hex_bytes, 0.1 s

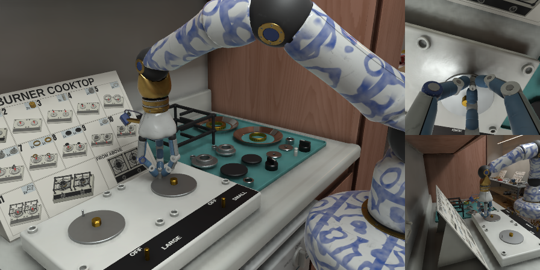R -108 398 802, 0 100 0, 83 0 56, 10, tips 0 -13 146, 12 6 147, -11 5 146. Base. Camera 472, -1 36 93, 100 2 0

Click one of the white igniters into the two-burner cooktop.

7FA81A788800800800E288007E77FF81680F7FF7E880D7FF800800800
